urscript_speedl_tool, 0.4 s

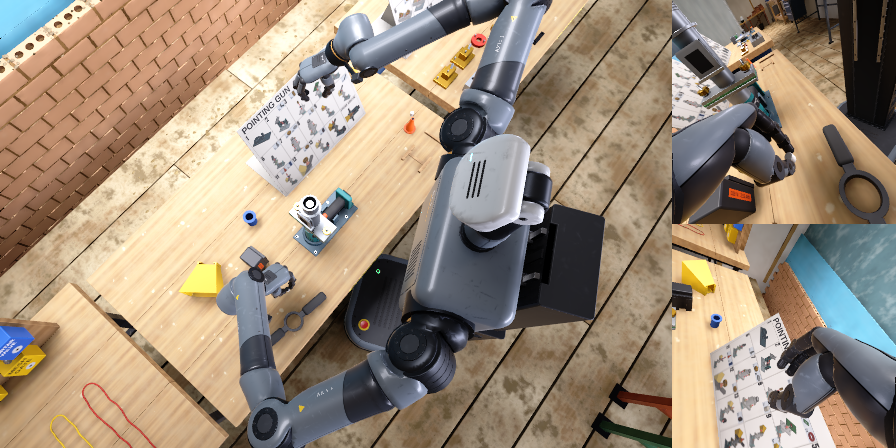R -55 968 666, 0 100 0, -100 0 -7, 33, tips 17 22 123, 26 72 125, 6 72 124, -13 40 67. L -144 1205 176, 13 99 -11, -61 0 -79, 1, tips 15 -33 123, 24 -55 125, 6 -45 64, -13 -42 57. Base. Camera 1302, 0 96 29, 100 0 0

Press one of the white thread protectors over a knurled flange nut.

speedl(in_tool([0.000, 0.000, 0.000, 0.00, 0.00, 0.00]), a=5) # right
rq_move(166) # right
set_thumb([0.000, 0.000, 0.000]) # right
set_index([0.000, 0.000, 0.000]) # right
set_middle([0.000, 0.000, 0.000]) # right
set_ring([0.000, 0.000, 0.000]) # right
speedl(in_tool([0.038, -0.040, -0.028, -0.13, -0.02, 0.69]), a=5) # left
rq_move(255) # left
set_thumb([0.003, -0.001, 0.000]) # left
set_index([0.000, 0.000, 0.000]) # left
set_middle([0.000, 0.000, 0.000]) # left
set_ring([0.000, -0.003, -0.003]) # left
set_base([0.000, 0.000, 0.000])
